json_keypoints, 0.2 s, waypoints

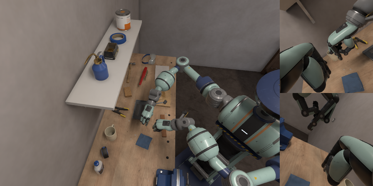R 448 -416 207, 34 17 -93, 82 43 38, 0, tips 21 43 80, 18 45 124, 6 44 75, -10 40 66. L 428 -324 264, 13 -17 -98, -65 73 -21, 0, tips 21 -44 80, 18 -46 124, 6 -43 75, -10 -40 66. Camera 784 -28 1144, -38 -52 -76, -81 59 0
{"right": {"points": [407.8, -435.9, 317.9, 440.0, -420.1, 203.0, 456.4, -411.4, 210.5], "thumb": [20.8, 43.5, 80.4], "index": [17.9, 45.0, 123.5], "middle": [6.2, 43.7, 74.7], "ring": [-10.1, 40.3, 66.4]}, "left": {"points": [412.4, -303.9, 381.1, 421.9, -316.7, 261.8, 434.8, -331.3, 266.0], "thumb": [21.3, -43.9, 80.3], "index": [17.5, -45.9, 123.9], "middle": [6.1, -43.5, 74.7], "ring": [-10.2, -40.1, 66.2]}}

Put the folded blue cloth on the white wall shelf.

{"right": {"points": [407.6, -435.7, 319.1, 439.6, -420.1, 204.1, 456.4, -411.2, 211.8], "thumb": [20.8, 44.1, 81.8], "index": [17.2, 50.1, 124.8], "middle": [6.2, 43.4, 74.9], "ring": [-10.2, 40.1, 66.5]}, "left": {"points": [412.5, -303.8, 382.4, 422.0, -316.6, 263.1, 434.9, -331.2, 267.3], "thumb": [21.4, -44.1, 80.3], "index": [17.0, -46.9, 124.7], "middle": [6.0, -43.5, 73.8], "ring": [-10.2, -40.1, 66.1]}}
